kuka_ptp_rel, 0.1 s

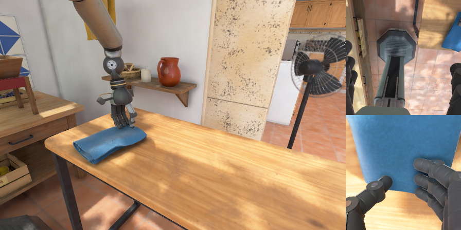R joints 90 52 -121 90 -68 -9 45, 504 -432 825, -2 -22 -97, 11 97 -22, 29, tips 0 -24 145, 23 22 146, 0 23 147, -23 23 146. L joints 151 -8 -122 75 -69 68 -102, 482 -64 1307, 0 0 -100, 0 -100 0, 126, tips 0 76 145, 23 -74 147, 0 -74 147, -23 -74 147. Torso joints 776. Camera 18 -933 1154, 79 47 -39, 52 -86 2

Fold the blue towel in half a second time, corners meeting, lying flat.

R: PTP_REL {A1 -0.28, A2 -0.32, A3 0.03, A4 -0.31, A5 0.18, A6 0.00, A7 0.06}
R: GRIP(29.2)
